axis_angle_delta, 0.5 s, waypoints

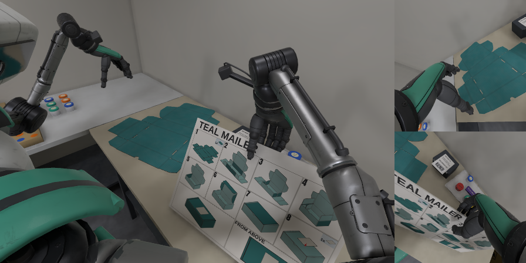R 475 -262 246, -32 2 -95, 94 -8 -32, 39, tips 15 19 124, 21 72 126, 4 73 125, -12 73 122, -28 76 109. L 508 312 299, 0 0 -100, -100 0 0, 96, tips 15 12 123, 21 -106 124, 4 -106 125, -13 -107 122, -28 -104 102. Base. Camera 77 -376 576, 66 49 -57, 58 -81 -2

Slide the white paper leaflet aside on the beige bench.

right position: 0.0 0.0 0.1; gripper: 2.2; thumb: 0.0 0.8 0.0; index: 0.0 -1.1 0.0; middle: 0.0 -1.0 0.0; ring: 0.0 -1.0 0.0; little: 0.0 -0.9 0.0
left position: 0.0 0.0 0.0; rotation: 0.09 -0.99 0.12 0.3
